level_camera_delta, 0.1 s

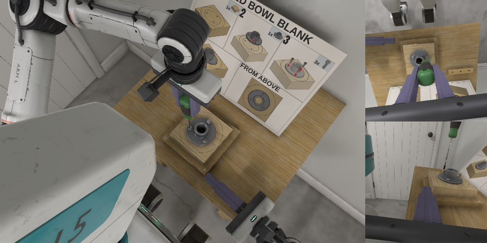R 36 789 115, -69 17 71, 72 0 70, 0. L -17 609 257, 0 100 0, -79 0 61, 31. Base. Camera 1641, -5 94 34, 100 5 0

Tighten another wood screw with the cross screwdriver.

R500500500 L499500500500449500469 B500500500
